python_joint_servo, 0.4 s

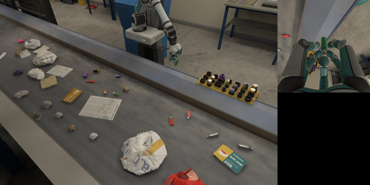R joints -65 31 93 16 49 -101, 270 575 280, -13 22 -97, -90 39 20, 29, tips 0 -31 147, 29 -9 147, 10 12 149, 13 -17 93, -13 -6 148. Torso joints 796. Base. Camera 1486 1289 1189, -53 -52 -66, -64 76 -8
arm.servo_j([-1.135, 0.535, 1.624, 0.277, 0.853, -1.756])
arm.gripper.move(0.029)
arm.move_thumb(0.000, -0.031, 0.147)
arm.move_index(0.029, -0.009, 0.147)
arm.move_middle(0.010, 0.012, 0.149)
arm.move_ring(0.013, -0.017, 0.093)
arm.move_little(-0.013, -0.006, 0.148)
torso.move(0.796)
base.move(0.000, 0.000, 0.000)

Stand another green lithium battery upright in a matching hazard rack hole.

arm.servo_j([-1.135, 0.534, 1.626, 0.277, 0.853, -1.757])
arm.gripper.move(0.014)
arm.move_index(0.030, -0.010, 0.147)
arm.move_middle(0.003, 0.005, 0.144)
arm.move_ring(0.013, -0.017, 0.094)
arm.move_little(-0.005, 0.000, 0.143)
base.move(0.000, 0.099, -0.002)
